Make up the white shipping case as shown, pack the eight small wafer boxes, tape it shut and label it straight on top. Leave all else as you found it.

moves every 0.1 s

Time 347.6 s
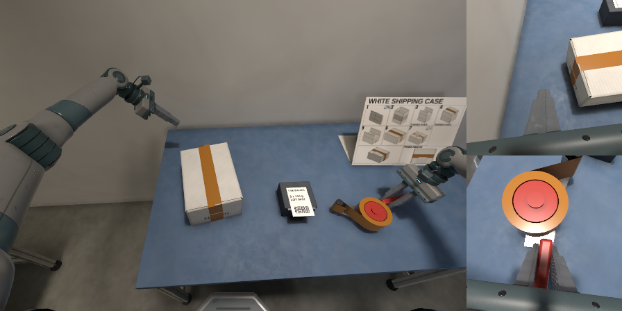C550 R641686341464593491476500597022e655581273 L440648416560579514523500403000e386585323 E500550

hold
hold
R498504499
R498511498
R498514498
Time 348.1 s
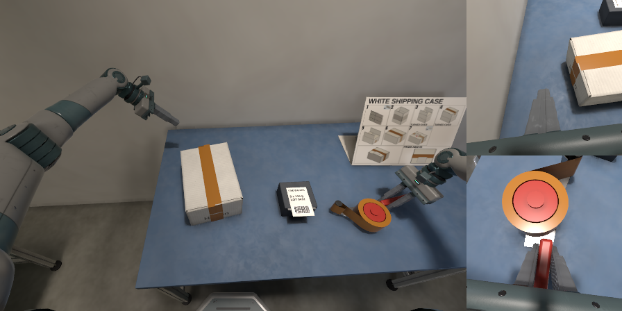C550 R641688341464593491476500597022e654582273 L440648416560579514523500403000e386585323 E500550

R499511498
hold
hold
R499498499
hold
hold
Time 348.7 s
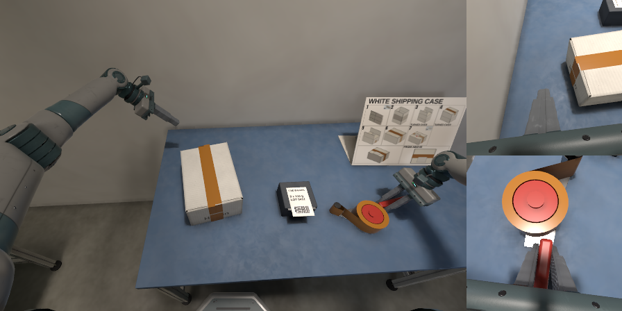C550 R641691341464593491476500597022e653584274 L440648416560579514523500403000e386585323 E500550

R498499499500500500528
hold
hold
hold
R499495499
R500477499
